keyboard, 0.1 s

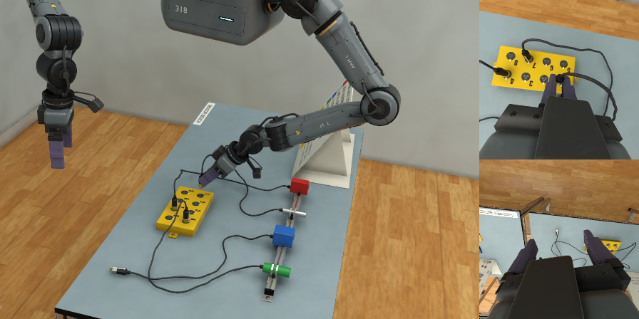R -355 744 1321, 1 100 -1, -6 1 100, 94. L -21 972 1629, -62 77 16, 26 1 97, 15. Base. Camera 1069, 4 48 88, 100 -8 0

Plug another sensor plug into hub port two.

L> a3 f6 s9 x15
